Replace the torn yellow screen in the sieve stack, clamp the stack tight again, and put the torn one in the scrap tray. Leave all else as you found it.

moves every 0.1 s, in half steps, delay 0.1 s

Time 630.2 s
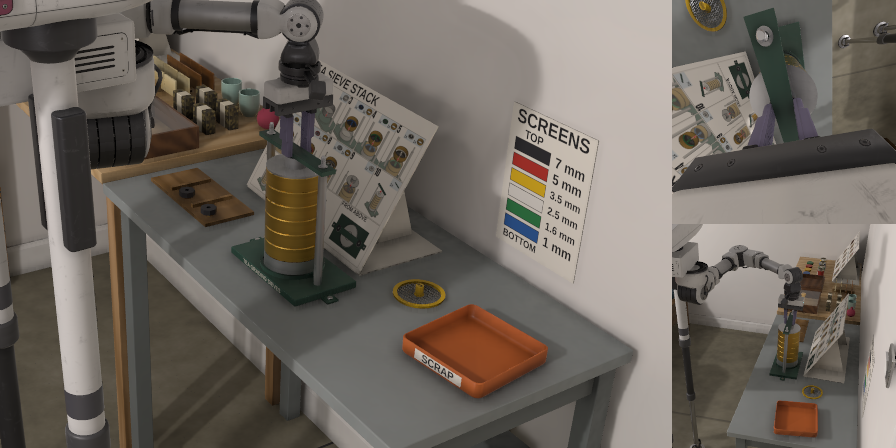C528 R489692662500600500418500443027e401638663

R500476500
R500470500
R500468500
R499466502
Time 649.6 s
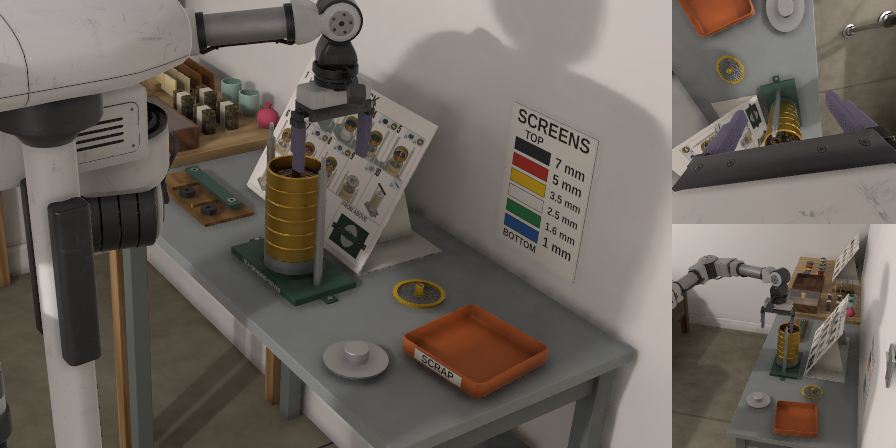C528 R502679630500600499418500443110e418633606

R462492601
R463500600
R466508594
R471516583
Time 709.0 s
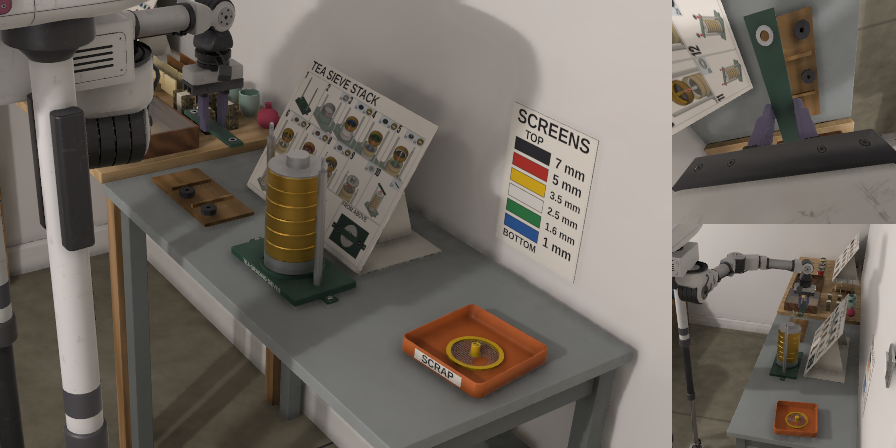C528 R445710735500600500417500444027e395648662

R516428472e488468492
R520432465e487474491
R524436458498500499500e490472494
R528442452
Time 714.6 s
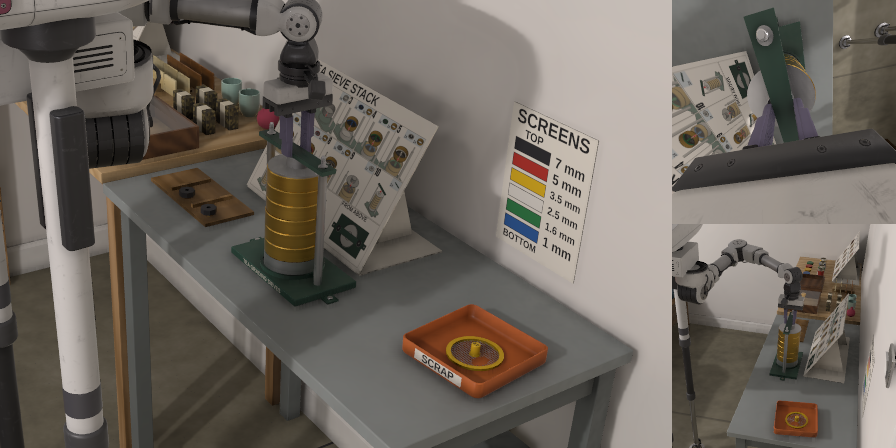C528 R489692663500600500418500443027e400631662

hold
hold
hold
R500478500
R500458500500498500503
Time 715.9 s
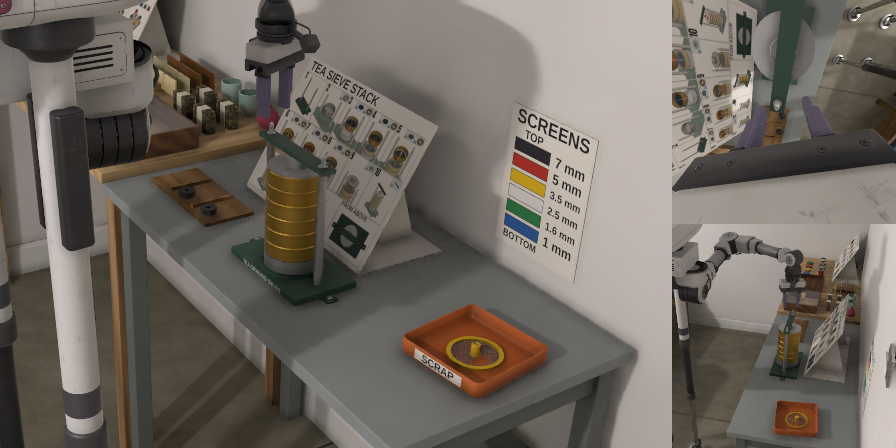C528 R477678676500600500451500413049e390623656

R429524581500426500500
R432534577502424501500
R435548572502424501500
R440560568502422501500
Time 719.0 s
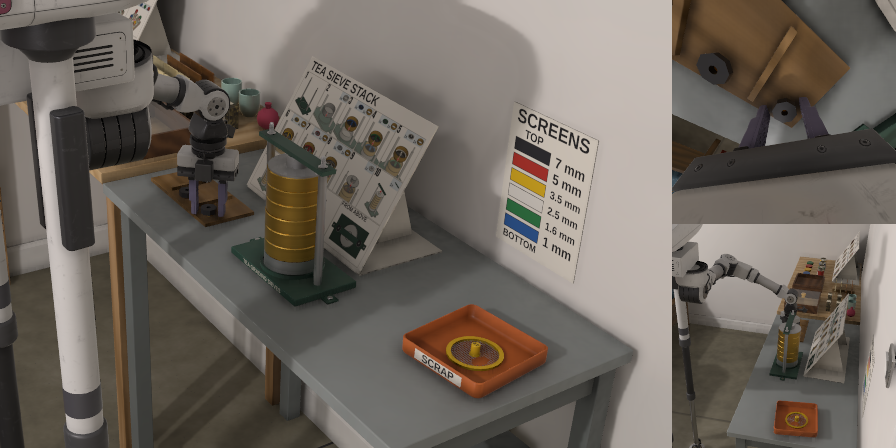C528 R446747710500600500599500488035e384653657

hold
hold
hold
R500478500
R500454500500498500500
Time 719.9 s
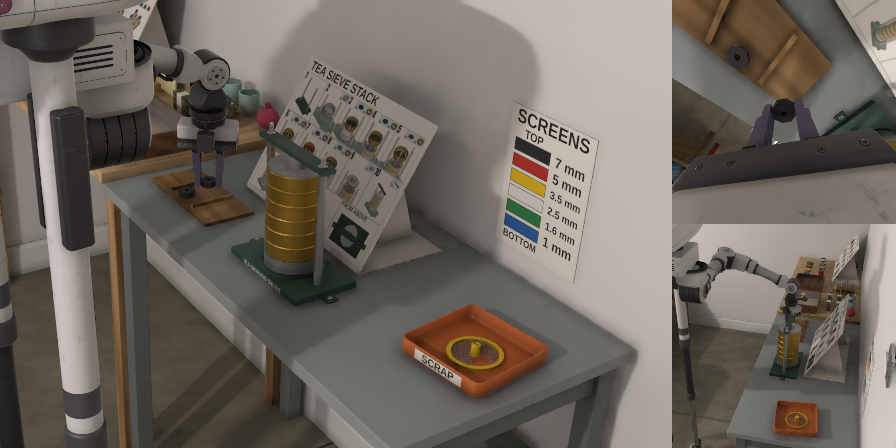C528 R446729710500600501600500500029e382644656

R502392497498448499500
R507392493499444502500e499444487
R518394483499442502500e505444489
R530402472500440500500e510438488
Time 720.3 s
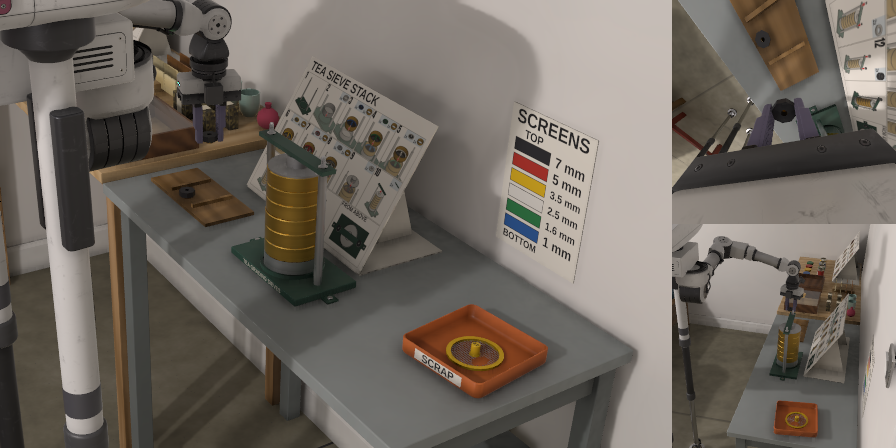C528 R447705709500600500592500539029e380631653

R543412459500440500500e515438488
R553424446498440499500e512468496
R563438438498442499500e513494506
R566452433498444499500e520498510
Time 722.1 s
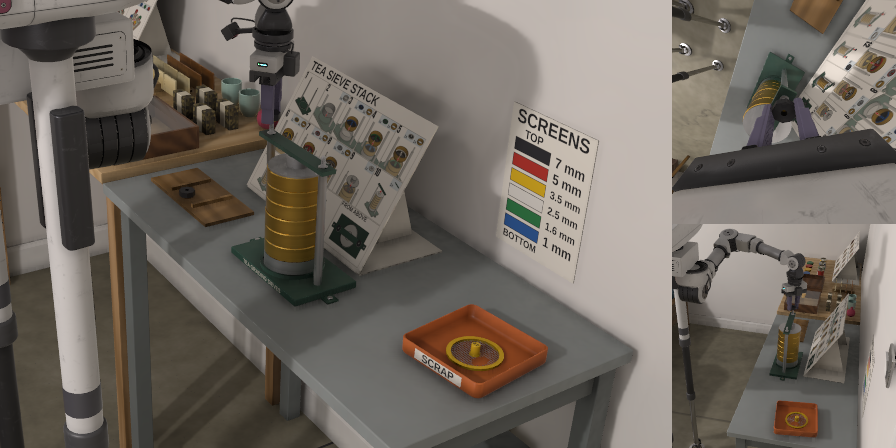C528 R477684679500600500525500597029e392620656

R500510500
R500510500
R500512500
R500512500
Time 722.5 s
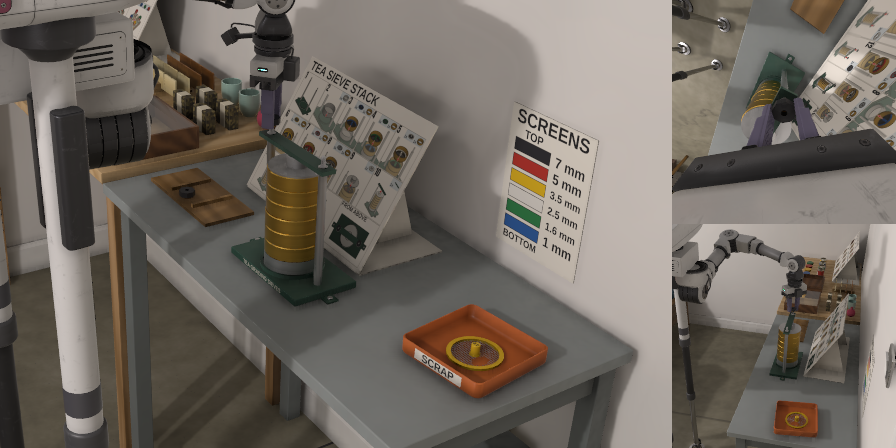C528 R477686679500600500524500597029e392620656

R500508500
hold
hold
R500500500500548500500
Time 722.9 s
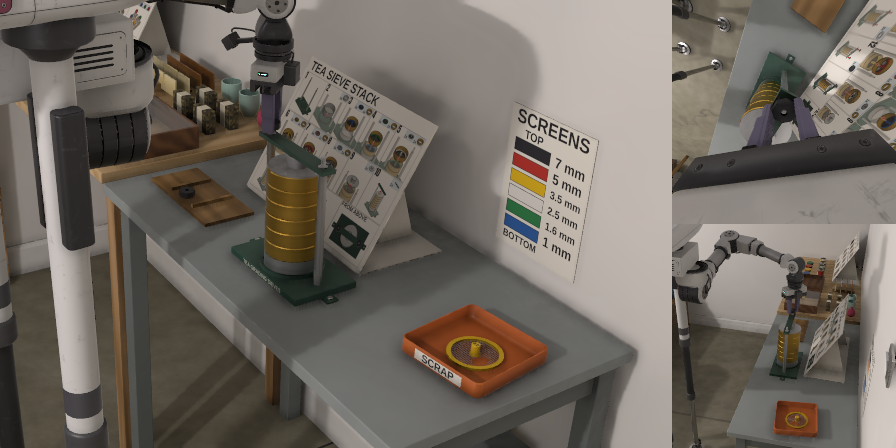C528 R477688679500600500524500597029e392621656

R500500500500596500500
R500500500500612500500
R500500500500612500500e497532508
R500500500500612500500
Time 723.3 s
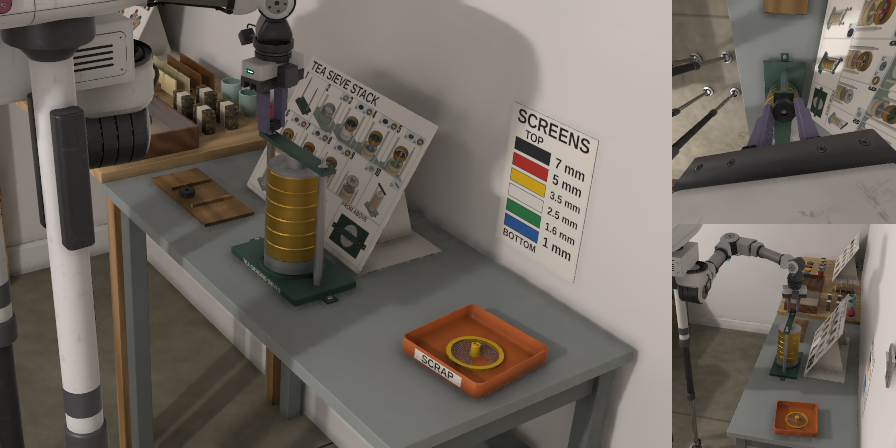C528 R477688679500600500572500569029e391625657

R500500500500612500500
R500500500500612500500
R500500500498614499500
R500500500498614499500
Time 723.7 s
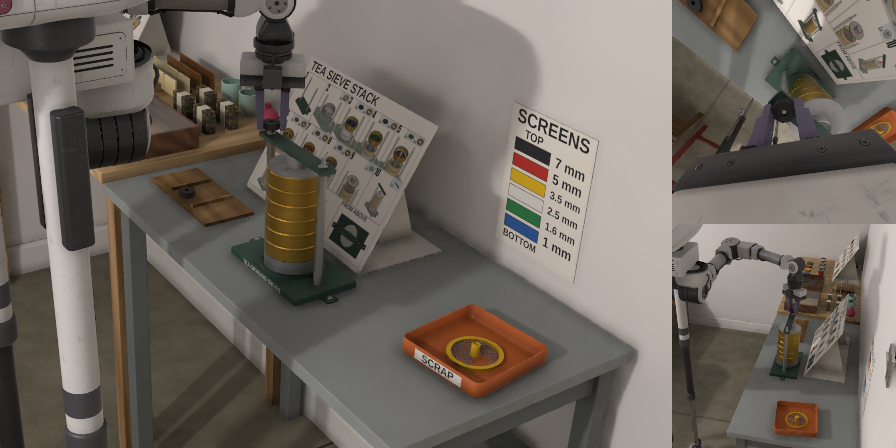C528 R477688680500600500600500491029e391631659

R501500498500612500500
R501500498498612499500e500526504
R501500498498614499500
R501500498498614499500
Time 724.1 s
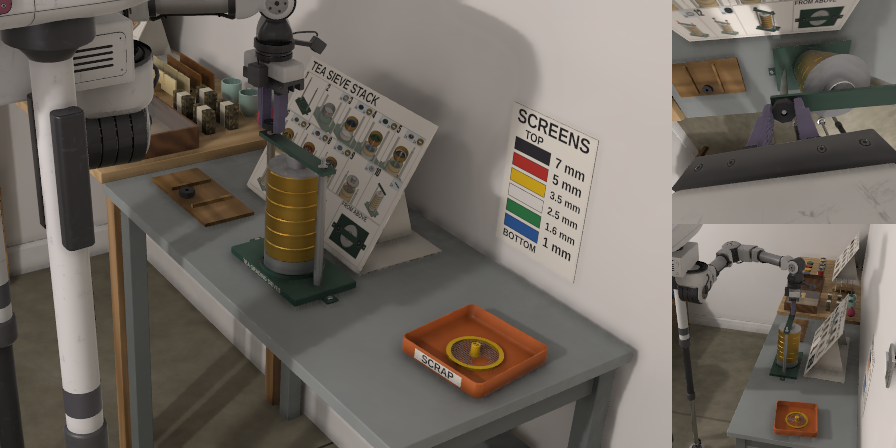C528 R478688679500600500559500419029e391636660

R499500497498612499500
R499500497498612499500
R499500497498612499500
R499500497498614499500
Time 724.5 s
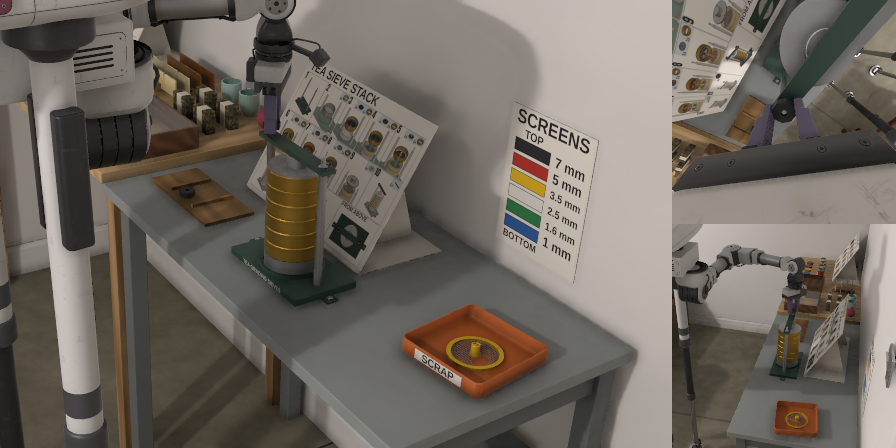C528 R478688679500600500478500403029e391639660

R499500497498614499500
R498500499498612499500
R498500499498612499500e505522503
R498500499498614499500
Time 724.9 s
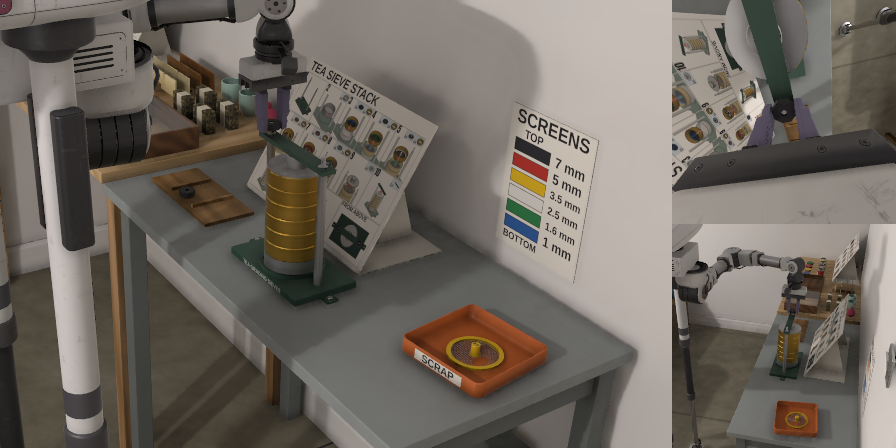C528 R478688679500600500412500453029e391642661

R498500499498614499500e501484498
R498500499500612500500
R498500499500612500500
R498500499498614499500
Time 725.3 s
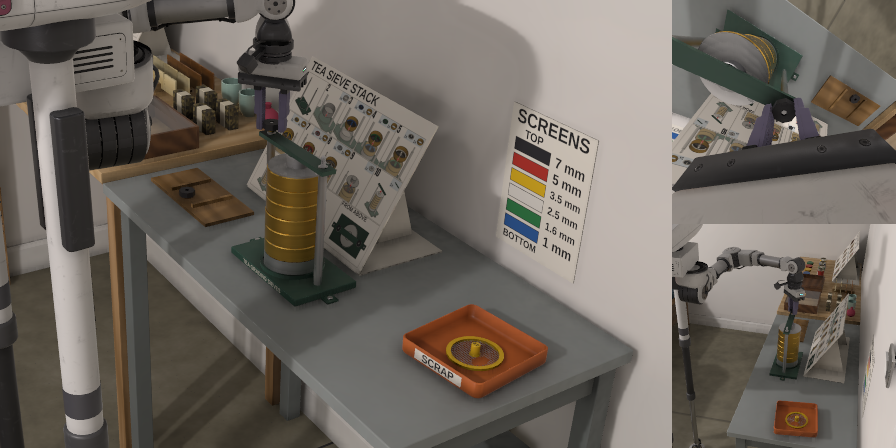C528 R477688679500600500406500535029e391642660

R498500499500606500514
R498500499500566500510
hold
hold
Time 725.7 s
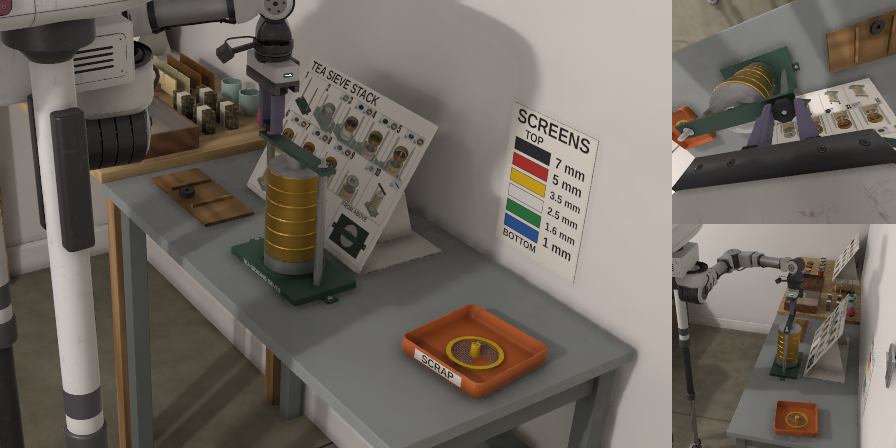C528 R477688679500600500452500588029e391644661

R500498500500500500500
hold
R500500500
hold
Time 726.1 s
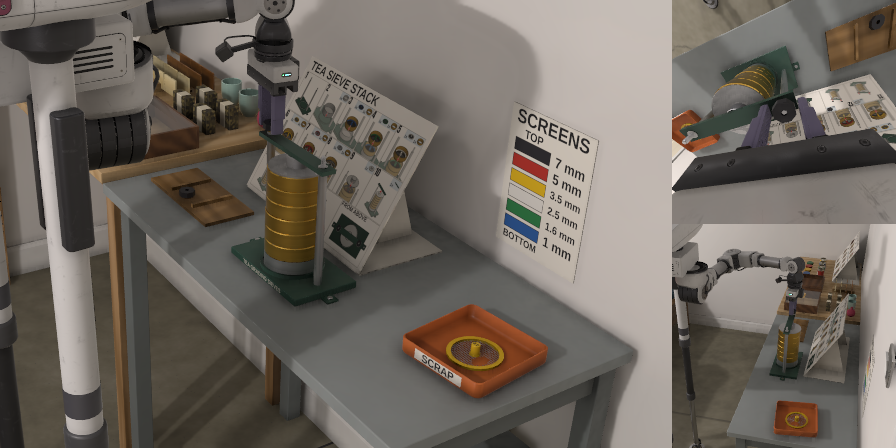C528 R477688679500600500454500589039e391644661

hold
hold
R500500500500452500500
R502500501500406500500
R502500501500390500500
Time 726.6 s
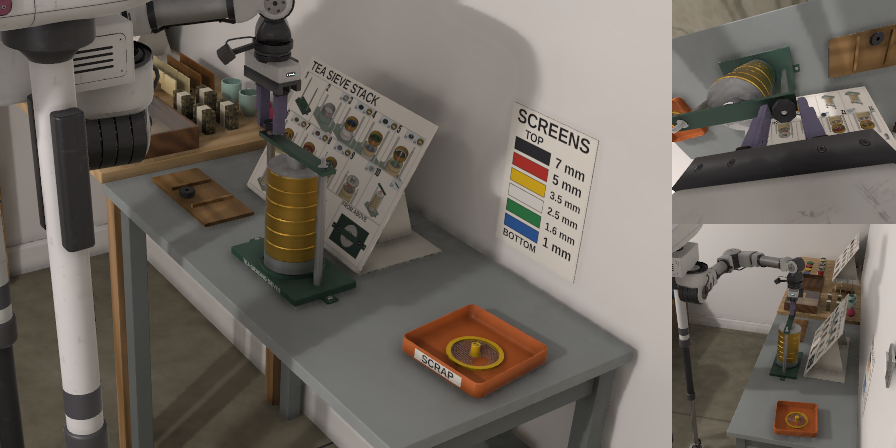C528 R477688679500600500433500575039e391644661

R502502501500388500500
R500502500500388500500
R500500500500388500500
R500500500500388500500
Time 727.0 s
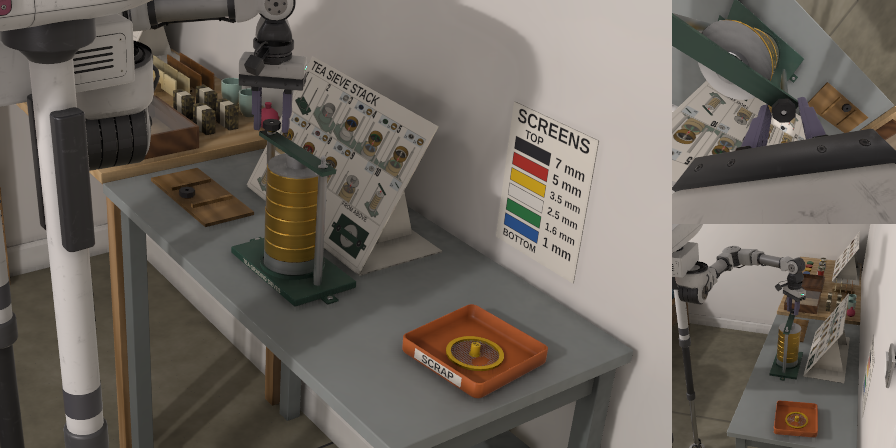C528 R477688679500600500400500500039e391640660

R500500500500388500500
R502500501500388500500
R502500501500390500500
R500500500500390500500
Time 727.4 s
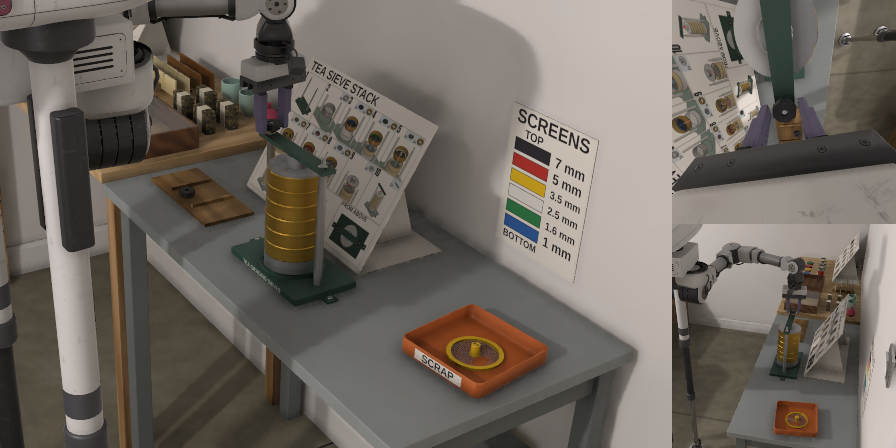C528 R478688679500600500434500425039e391636660

R500500500500388500500
R500500500500388500500
R500500500500388500500
R500500500500388500500
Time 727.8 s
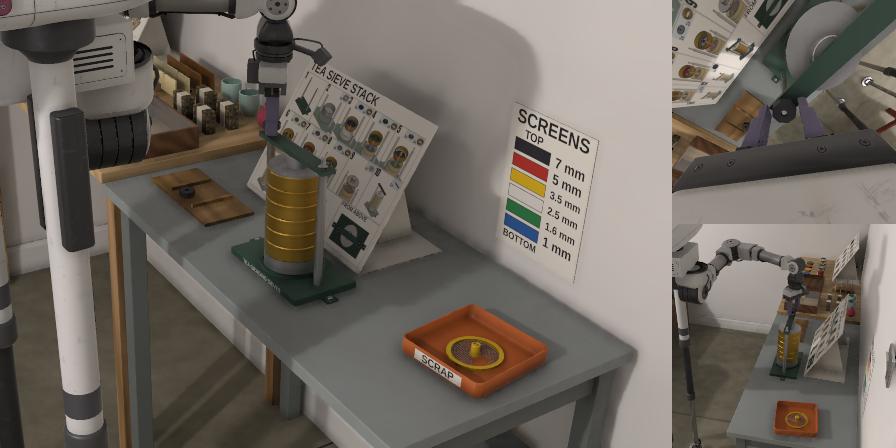C528 R478688679500600500512500401039e391632659

R500498500500388500500
R500500500500388500500
R500500500500388500500
R500500500500390500500
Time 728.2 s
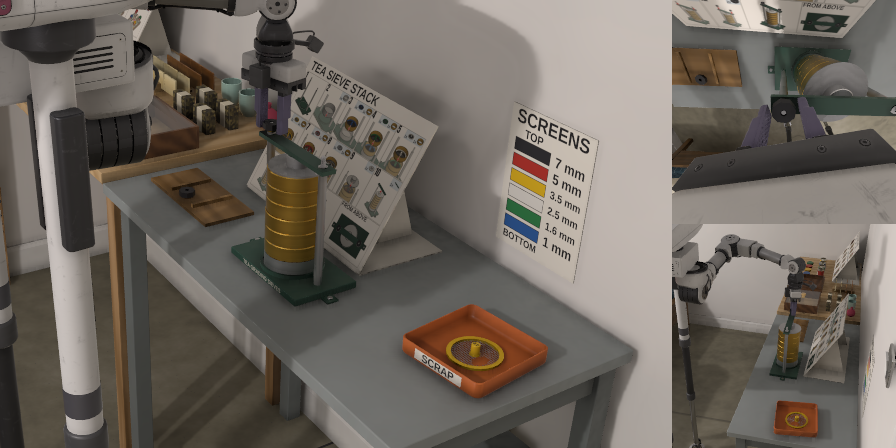C528 R478688679500600500582500443039e392626658

R498500499500390500500
R500500500502388501500e502476494
R500498500500388500500e500498500
R500500500500388500500e499506502
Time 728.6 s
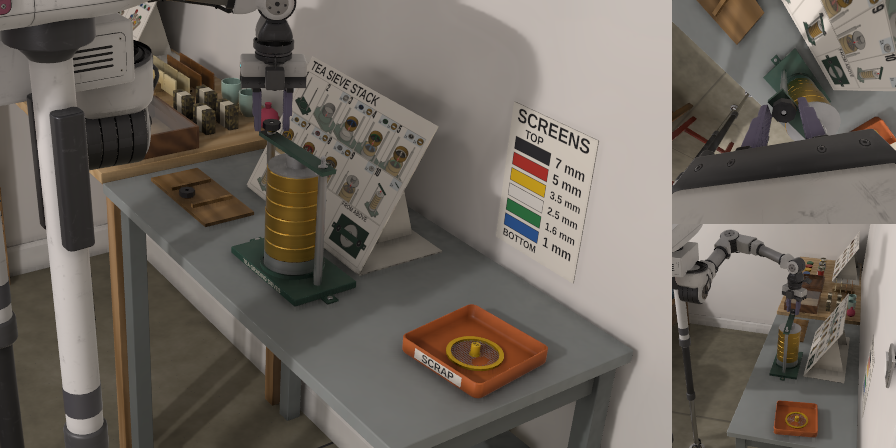C528 R478688679500600500597500524039e392621656

R500500500500388500500
R500500500500388500500
R500500500500396500480
R500500500500436500500
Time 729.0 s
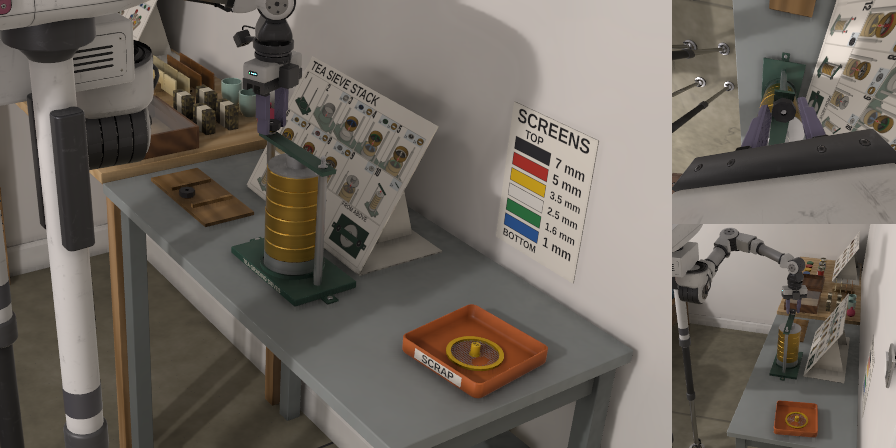C528 R477688679500600500547500588039e392618655

hold
hold
R500500500500510500500
R500500500500550500500
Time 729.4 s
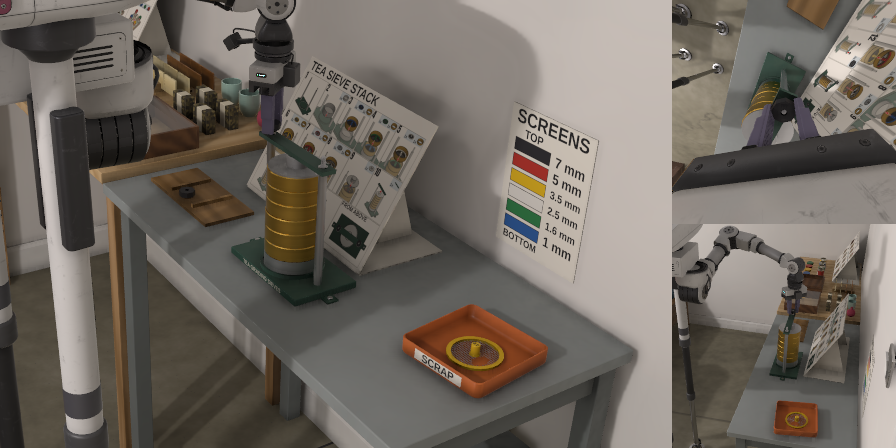C528 R477688679500600500531500595029e393615655

R500500500500590500500e495532511
R500500500500608500500
R500500500500612500500
R500500500500612500500
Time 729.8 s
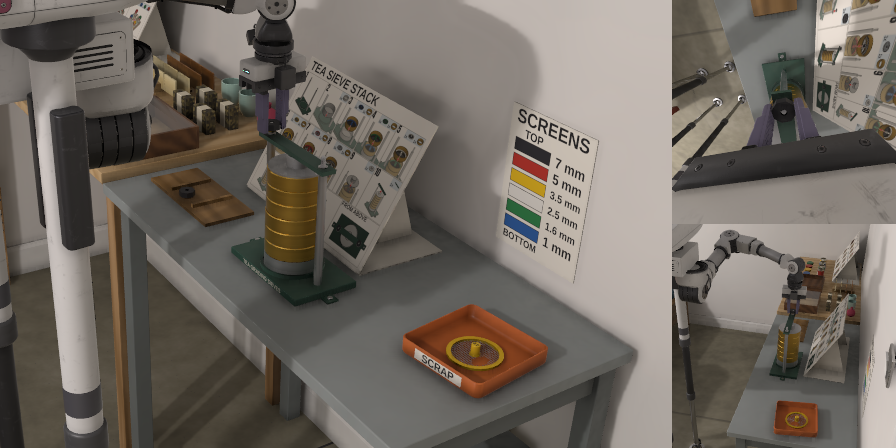C528 R477688679500600500583500556029e392621656

R500500500500610500500
R500500500500610500500
R500500500500612500500e496532507
R500500500500612500500
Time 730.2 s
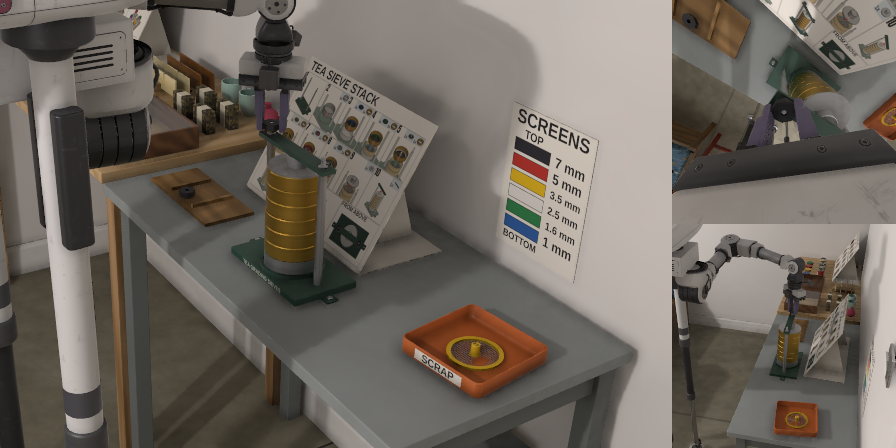C528 R477688679500600500597500476029e391626658

R500500500500612500500
R500500500500612500500
R500500500500612500500
R500500500500612500500
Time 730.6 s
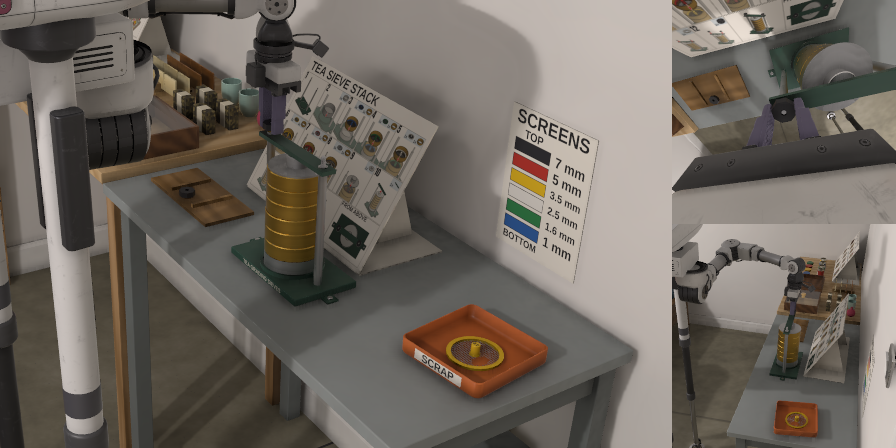C528 R477688679500600500546500411029e391632659

R500500500500610500500
R500500500498610499500
R500498500498612499500
R500498500498612499500
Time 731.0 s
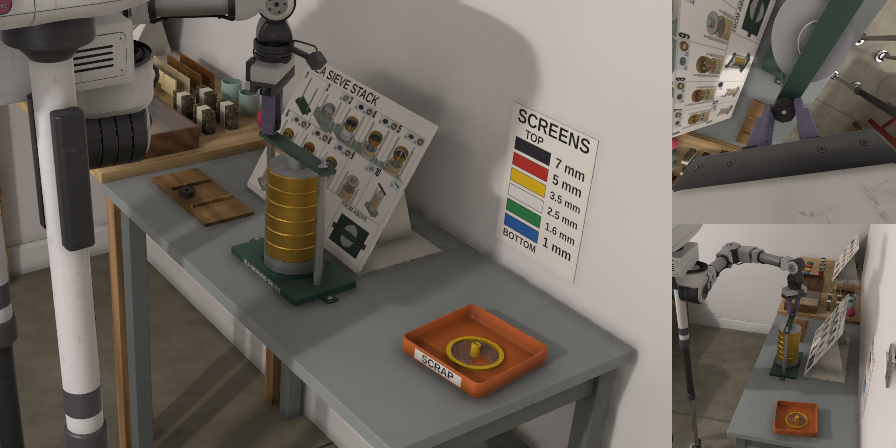C528 R477689679500600500465500406029e391636660

R501498498498612499500
R501498498498612499500
R501498498498612499500
R500498500498612499500
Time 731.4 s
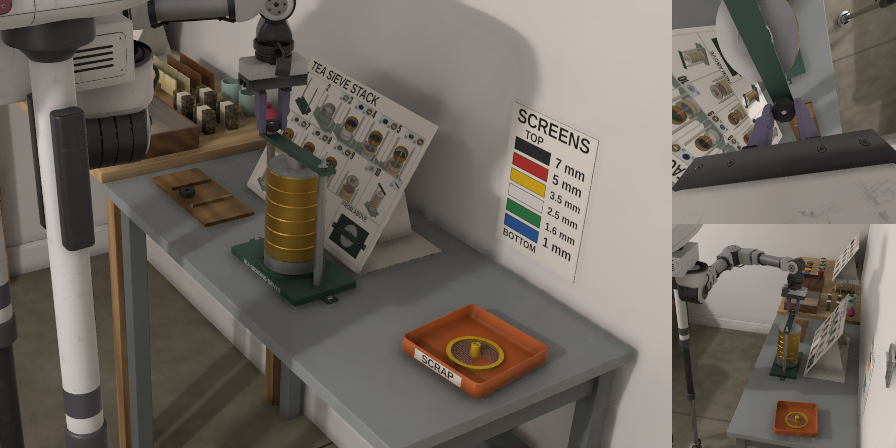C528 R477689679500600500406500465029e391640660

R500498500498610499500e501524503
R500498500498610499500
R501498498498612499500
R501498498498612499500
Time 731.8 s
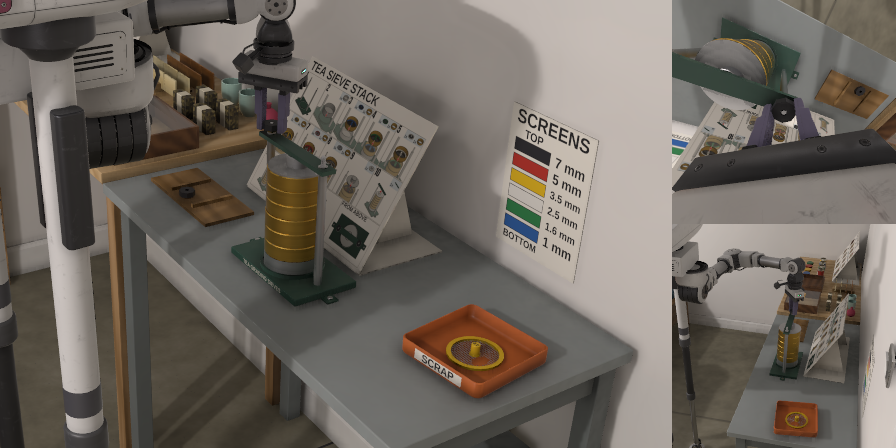C528 R477689679500600500411500546029e392644661

R500498500498604499514
R500498500500564500510
R500498500500522500500
R500498500498504499500
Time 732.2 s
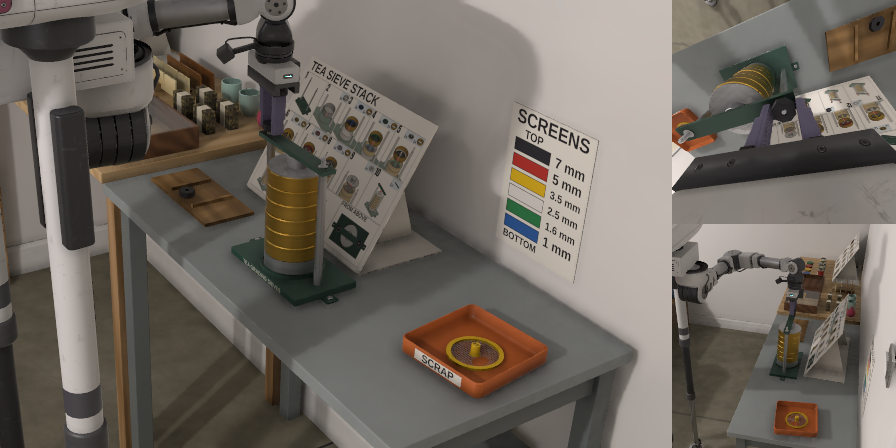C528 R477688679500600501453499588040e392645661

hold
hold
hold
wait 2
R501502498499454502500
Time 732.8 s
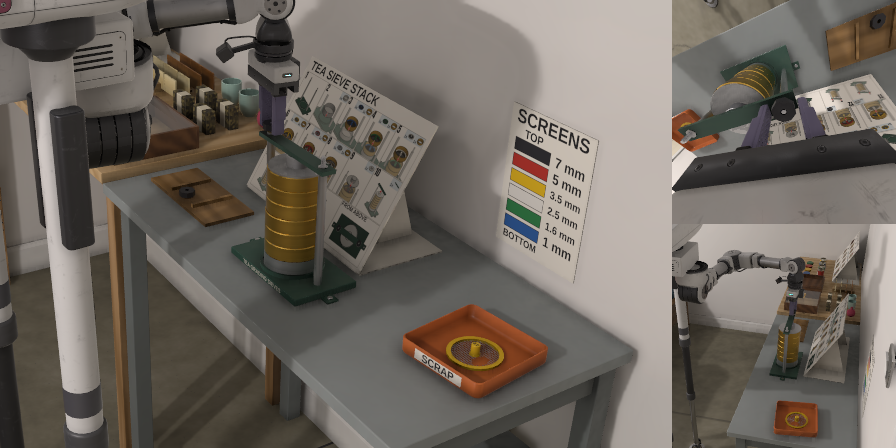C528 R477688679500600500453500588039e392645661

R501502498499406502500
R500500500500390500500
R500500500500388500500
R500500500500388500500
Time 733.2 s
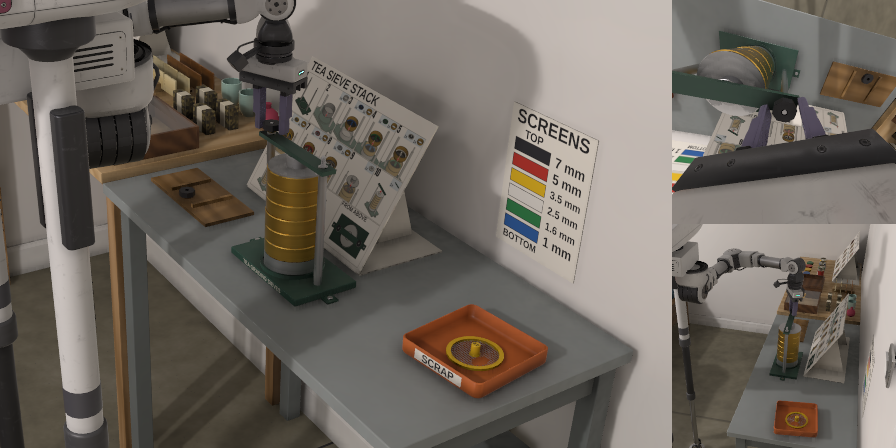C528 R478689679500600500409500541039e392644661

R500500500500388500500
R498500499500388500500
R500500500500388500500e497492498
R500500500500388500500
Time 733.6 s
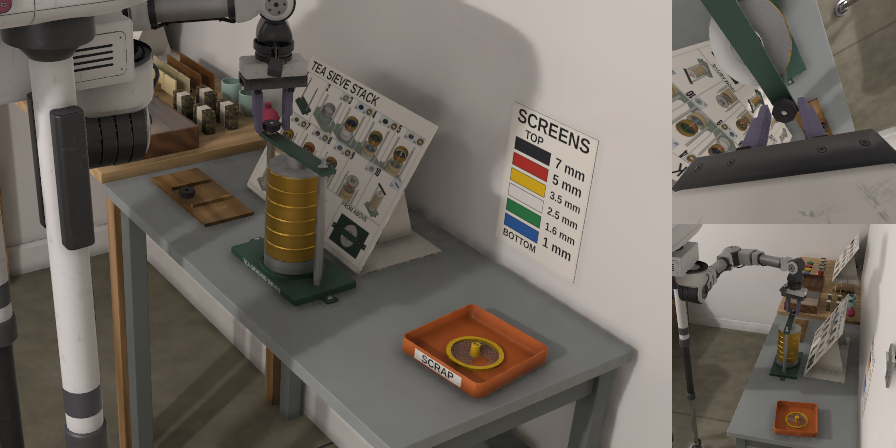C528 R478689679500600500409500459039e391640660

R500500500499388502500
R500500500499388502500
R500500500500390500500
R500500500500390500500
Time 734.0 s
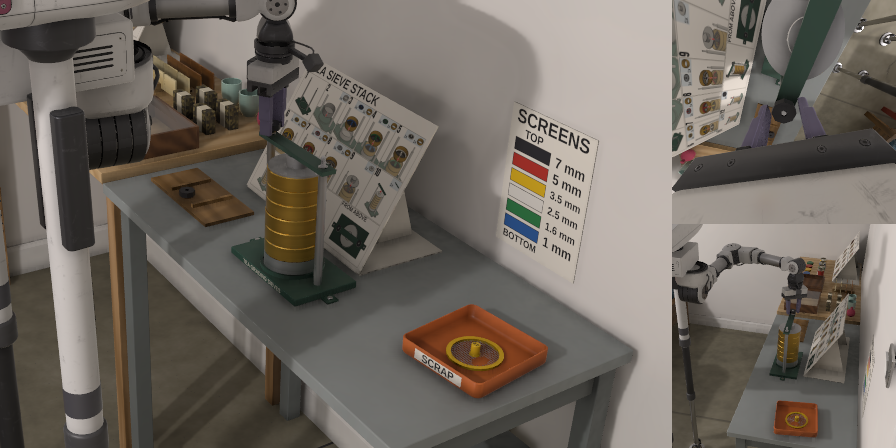C528 R478689679500600500470500405039e392637660

R500500500500388500500
R500500500502388501500
R500500500502388501500e498484496
R500500500500388500500
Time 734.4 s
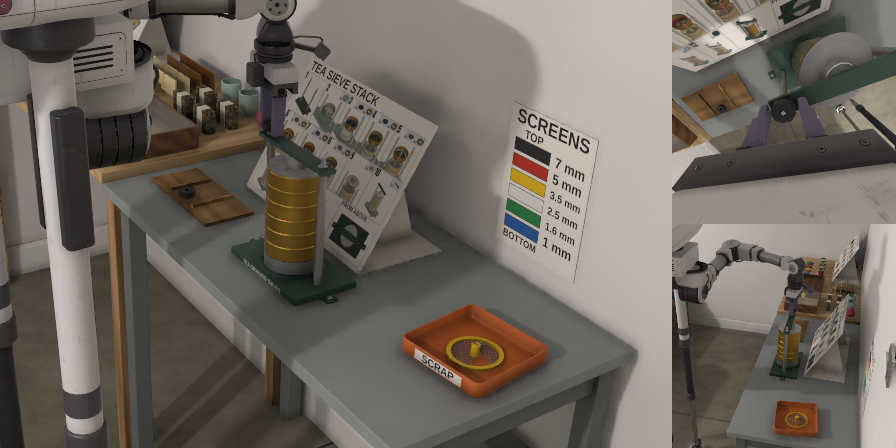C528 R478689679499600500552500414039e391633659

R500500500500388500500
R500498500500388500500
R500498500500388500500
R500500500500388500500
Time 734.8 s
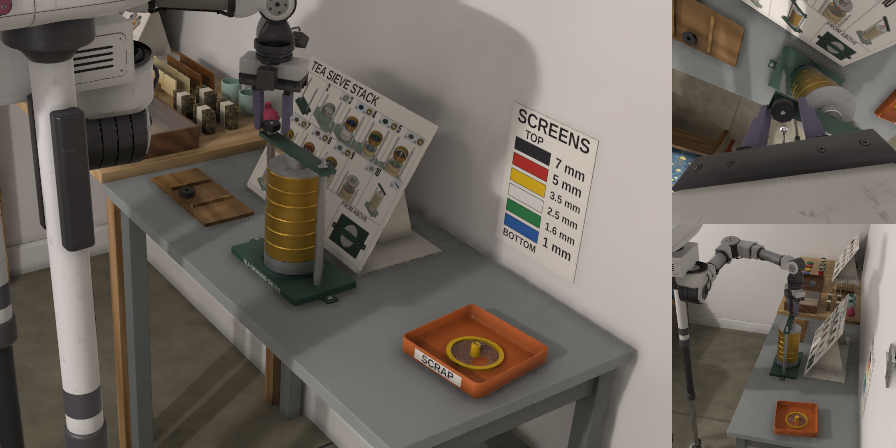C528 R478689679500600500598500482039e391628658

R500500500500390500500
R500500500500390500500
R500500500500388500500e504474493
R500500500500388500500
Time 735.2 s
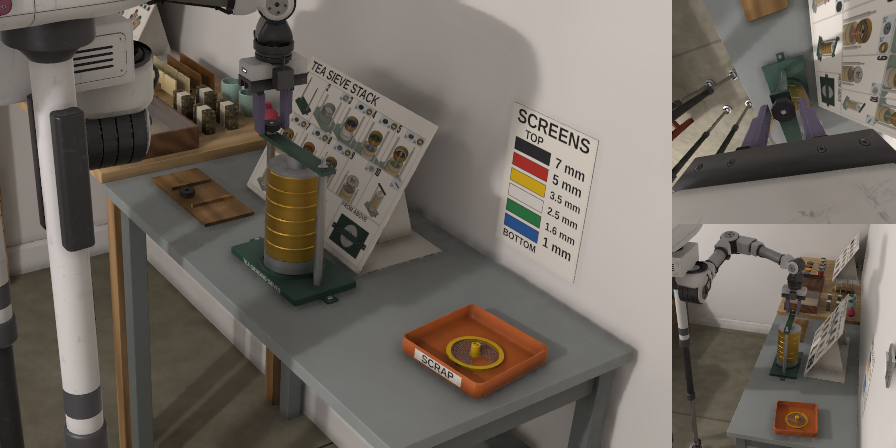C528 R478689679500600500579500561039e392622657

R500500500499396502480
R500500500500436500500
R500500500500478500500
R500500500500498500500
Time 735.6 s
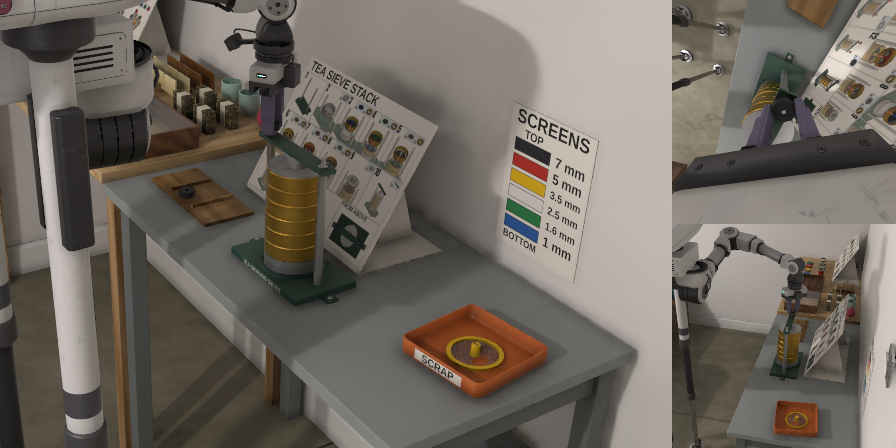C528 R478689679500600500530500595030e393617655

R500500500500512500500
R500500500500550500500
R500500500500590500500e494532510
R500500500500608500500
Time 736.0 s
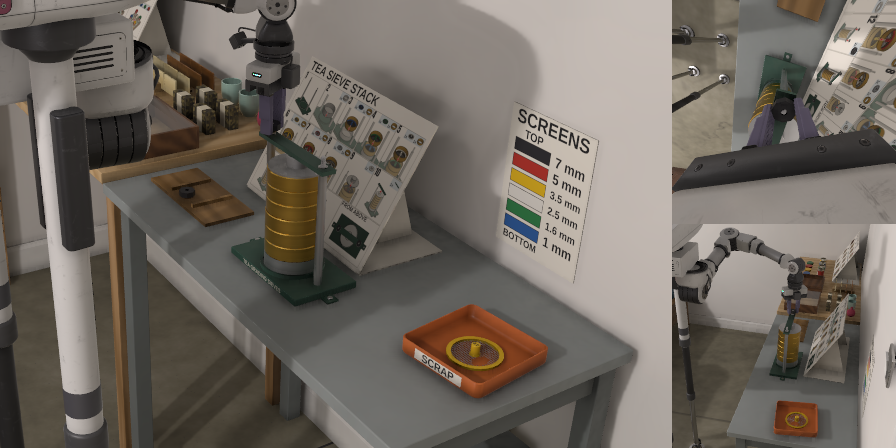C528 R478689679500600500553500585029e393618655

R500500500500610500500
R500500500500612500500
R500500500500612500500
R500500500500610500500
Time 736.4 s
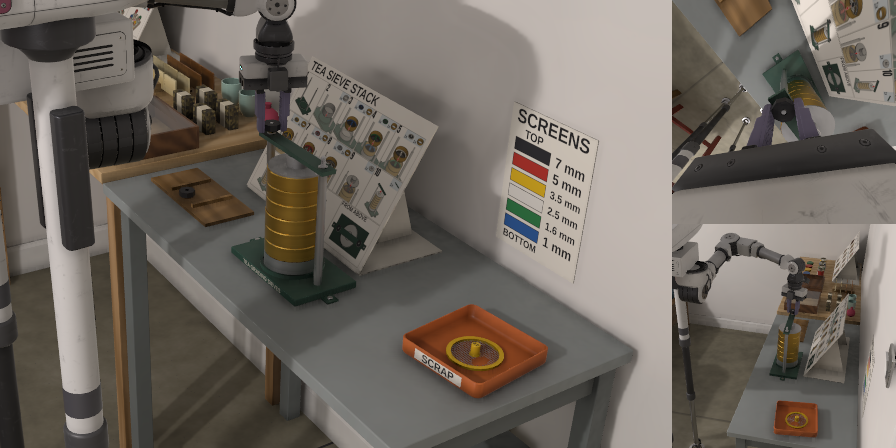C528 R477689679500600500599500517029e392625657

R500500500500612500500
R502500501500612500500e498528506
R502500501500612500500
R502500501498612499500
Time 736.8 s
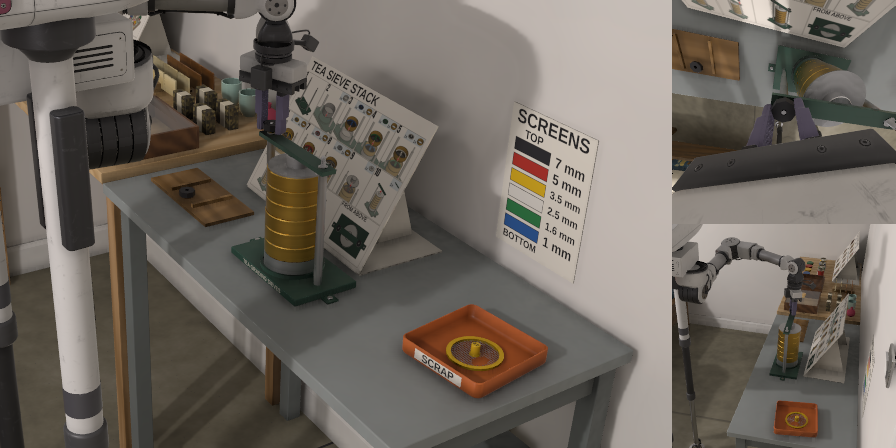C528 R477689679500600500578500438029e391630659

R502500501498610499500
R503500499498610499500
R503500499498612499500
R503500499498612499500
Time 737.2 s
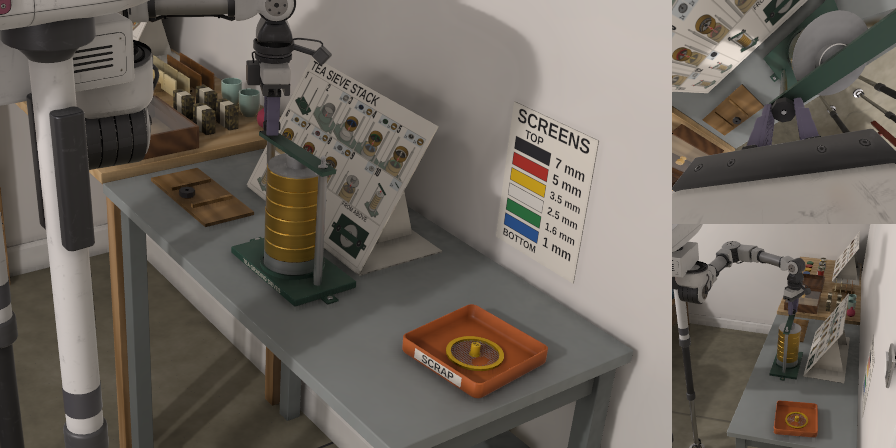C528 R477689679499600500506500400029e391635659

R503500499498612499500
R503500499498612499500
R501498498498612499500e502524504
R501498498498612499500
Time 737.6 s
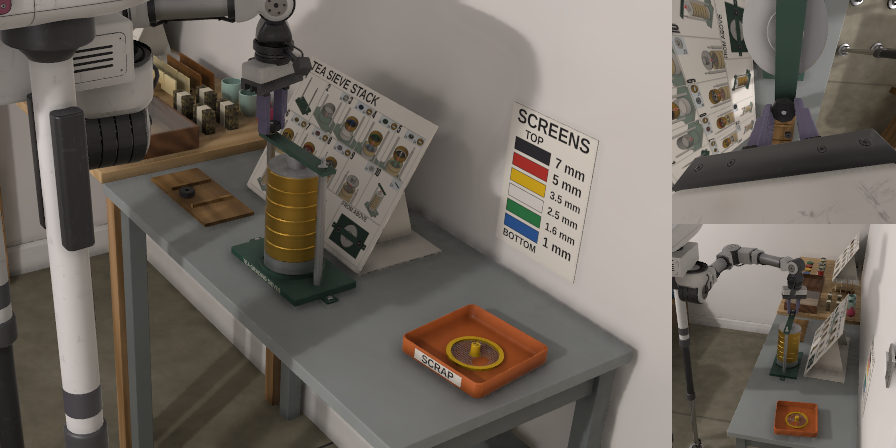C528 R477689679500600501429500429029e391638660

R501498498498612499500
R501498498498612499500
R501498498497610501500
R501498498497610501500
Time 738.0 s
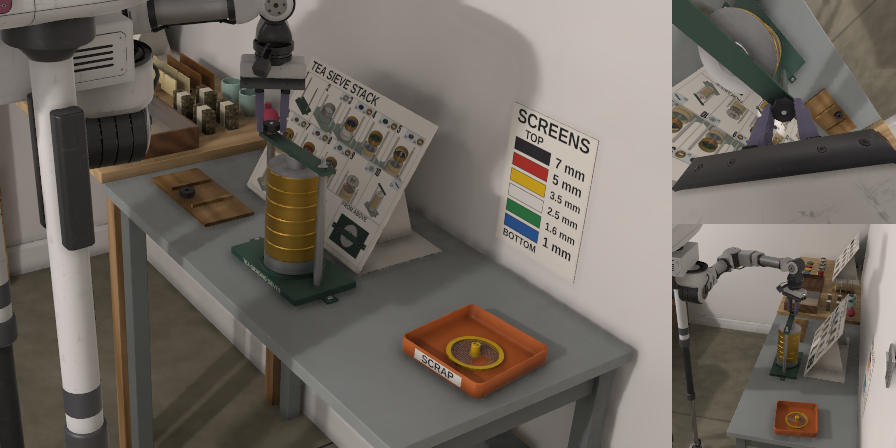C528 R477689680500600501400500506029e391642661

R501498498498612499500
R501498498500612500500
R499498497500604500515
R499498497498566499510
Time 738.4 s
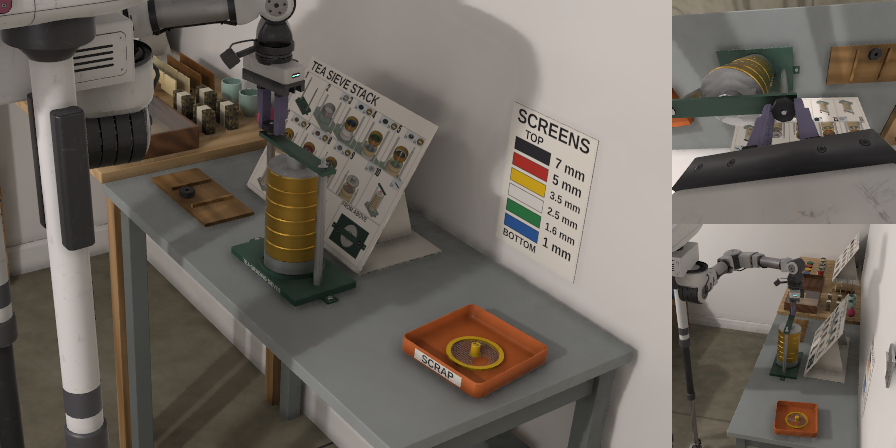C528 R478689679500600500437500578029e392645661

hold
hold
hold
R500500500500500500500
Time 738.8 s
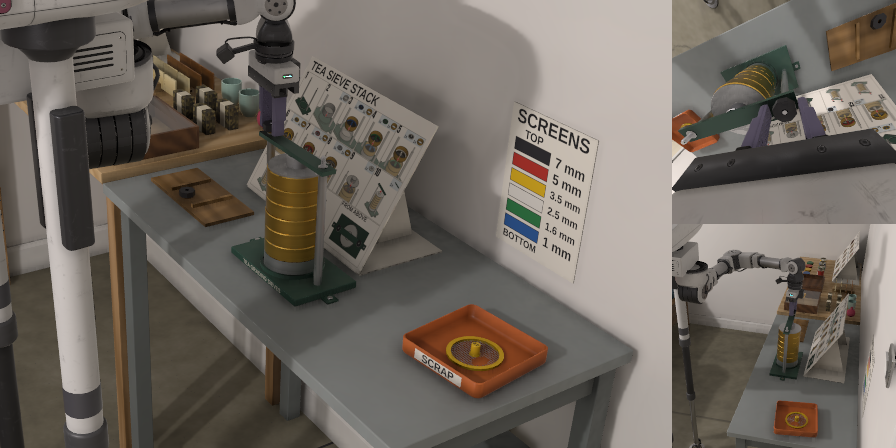C528 R478689679500600500453500588039e392645661

hold
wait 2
R500502500500452500500
R499502502500406500500e498496499
R499500502499390502500
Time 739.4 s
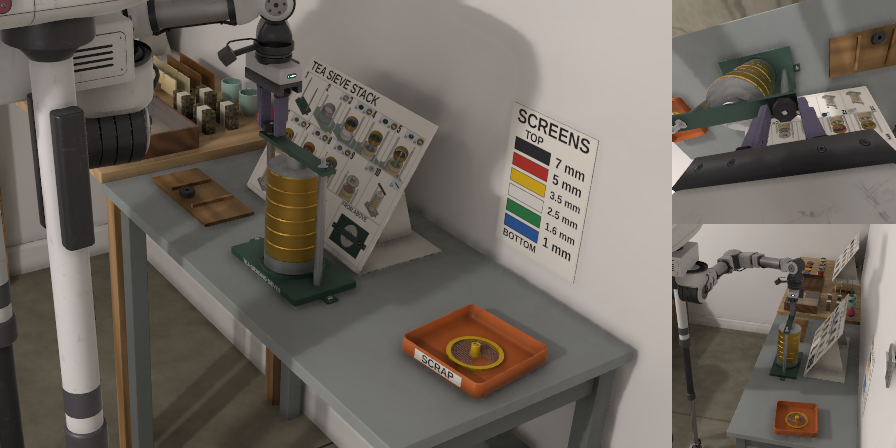C528 R478689679500600500433500575039e392645661

R500500500499388502500
R500500500500388500500
R500500500500388500500
R500500500500388500500
